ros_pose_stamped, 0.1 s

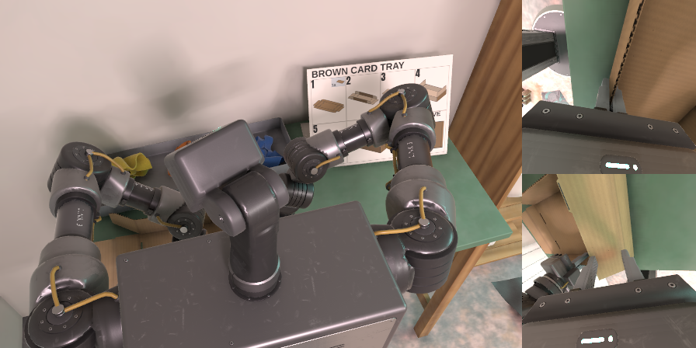R 379 -67 112, 4 43 -90, -7 -90 -43, 44. L 338 86 19, 0 0 -100, 100 -8 0, 2. Base. Camera -244 54 1203, 59 -13 -79, -25 -97 -2
right_pose: {position: {x: 0.3786, y: -0.0667, z: 0.1116}, orientation: {x: -0.975, y: 0.039, z: -0.010, w: 0.221}}
right_gripper: {position: 0.0436}
left_pose: {position: {x: 0.3384, y: 0.0857, z: 0.0192}, orientation: {x: 0.734, y: 0.679, z: -0.001, w: 0.002}}
left_gripper: {position: 0.0022}
base: {forward: 0.0000, left: 0.0000, turn_left: 0.000}

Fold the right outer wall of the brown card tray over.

right_pose: {position: {x: 0.3791, y: -0.0647, z: 0.0987}, orientation: {x: -0.978, y: 0.038, z: -0.008, w: 0.206}}
right_gripper: {position: 0.0541}
left_pose: {position: {x: 0.3388, y: 0.0859, z: 0.0158}, orientation: {x: 0.734, y: 0.679, z: -0.001, w: 0.002}}
left_gripper: {position: 0.0000}
